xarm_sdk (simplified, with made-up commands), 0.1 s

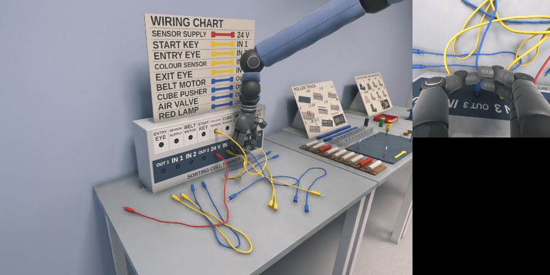R 738 -495 74, 5 -1 -100, 21 98 0, 0, tips 0 -13 159, 15 2 158, -15 9 161. Base. Camera 294 329 493, 58 -74 -36, -79 -61 -1
arm.set_servo_cartesian([738.1, -494.6, 74.4, -179.8, 2.7, 167.8])
arm.set_gripper_position(0)
arm.move_thumb(0.0, -13.2, 158.7)
arm.move_index(15.2, 1.9, 158.3)
arm.move_middle(-15.2, 9.1, 160.6)
base.move(0.0, 0.0, 0.0)

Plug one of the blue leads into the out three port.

arm.set_servo_cartesian([743.1, -497.0, 75.6, -179.7, 2.8, 167.8])
arm.move_thumb(0.0, -2.9, 152.1)
arm.move_index(15.2, -3.5, 154.9)
arm.move_middle(-15.2, -1.1, 155.1)
